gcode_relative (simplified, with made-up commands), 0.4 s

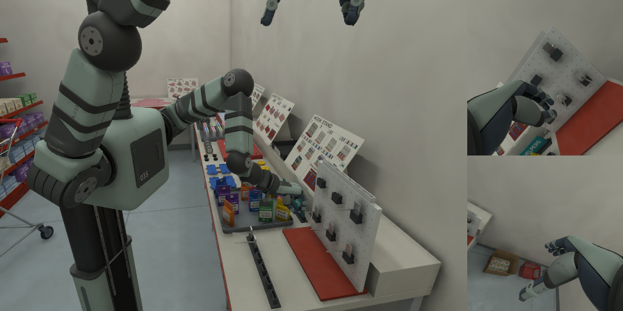R 527 -213 1554, 0 0 -100, 100 0 0, 81, tips 13 -10 103, 18 89 104, 3 89 105, -11 90 102. L 532 160 1041, 31 15 -94, -84 -42 -34, 7, tips 12 -30 104, 20 -49 105, 5 -49 106, -9 -34 55. Base. Camera 545 -596 1523, -26 89 -38, 96 28 0

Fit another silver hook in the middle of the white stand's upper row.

T1 G91 G1 X-0.2 Y0.0 Z0.0
T2 G91 G1 X-70.8 Y16.8 Z-61.9 A-2.8 B6.1 C-0.3 S6.9
